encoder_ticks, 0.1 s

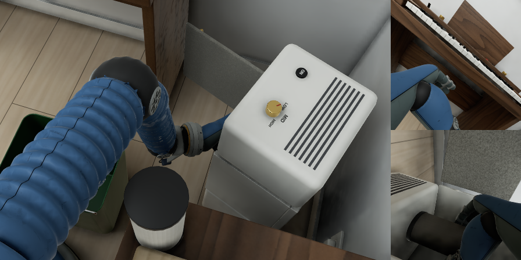R joints 72 3 -2 62 61 69 -86, 640 -612 329, -16 -94 -31, 99 -17 0, 82, tips 27 21 198, 37 129 200, 7 128 199, -22 127 193. L joints 105 22 2 122 -44 80 62, 600 179 613, 36 -87 -33, -92 -39 5, 154, tips 26 17 196, 37 -167 198, 7 -168 200, -22 -169 194. Torso joints 21. Camera 131 -488 1441, 42 7 -90, 29 -96 6
2871,2084,2031,2757,2747,2828,1066,82,27,21,198,37,129,200,7,128,199,-22,127,193,3246,2298,2070,3438,1546,2960,2748,154,26,17,196,37,-167,198,7,-168,200,-22,-169,194,21

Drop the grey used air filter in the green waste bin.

2881,2077,2036,2764,2757,2837,1056,67,28,50,194,37,109,198,7,120,198,-22,124,193,3246,2299,2070,3438,1546,2960,2748,154,26,17,196,37,-167,199,7,-168,200,-22,-169,194,21
